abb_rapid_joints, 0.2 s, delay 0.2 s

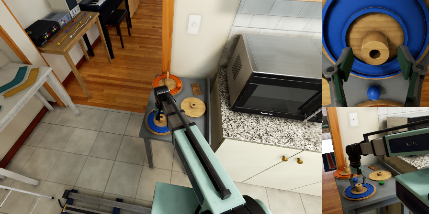R joints -27 79 67 76 0 -78 27, 576 271 56, 0 0 -100, 0 100 0, 68. Torso joints 693. Camera 28 182 895, 59 10 -80, 17 -99 0
MoveAbsJ [-27.3,78.6,67.0,76.0,-0.3,-78.5,27.1], vmax, fine, tool0;
g_MoveTo 67.7;
Set_torso [693.1];

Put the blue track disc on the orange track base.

MoveAbsJ [-27.2,76.5,69.3,78.3,-0.3,-76.4,27.0], vmax, fine, tool0;
